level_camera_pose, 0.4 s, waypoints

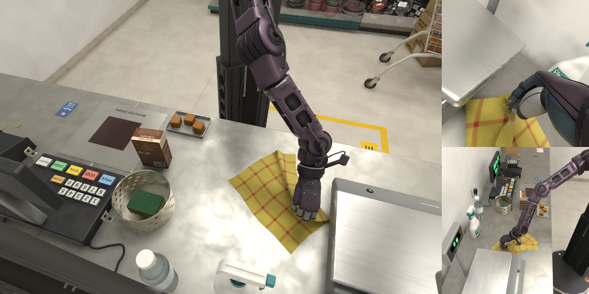R 217 658 291, 8 99 -7, -24 -5 -97, 0, tips 13 36 103, 17 47 105, 3 45 104, -10 41 102, -23 43 92. Camera 717, -2 78 62, 100 3 0
R554664323508599493476495403000t500500500i500500500m500500500r500500500l500500500

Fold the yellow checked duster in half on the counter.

R554664321509599492473494404000t500505498i500495499m500499500
